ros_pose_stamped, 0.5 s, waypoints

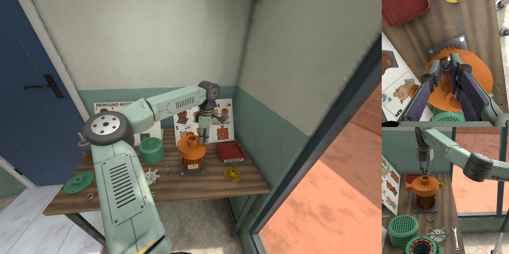R 720 -173 193, 0 0 -100, -89 45 0, 15. Base. Camera 243 -16 599, 82 -15 -56, -18 -98 0
pose: {position: {x: 0.7201, y: -0.1734, z: 0.1927}, orientation: {x: -0.526, y: 0.851, z: 0.000, w: 0.000}}
gripper: {position: 0.0152}
base: {forward: 0.0000, left: 0.0000, turn_left: 0.000}

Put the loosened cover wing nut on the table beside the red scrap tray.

pose: {position: {x: 0.7199, y: -0.1737, z: 0.1965}, orientation: {x: -0.851, y: 0.525, z: 0.001, w: 0.001}}
gripper: {position: 0.0001}
base: {forward: 0.0000, left: 0.0001, turn_left: 0.000}
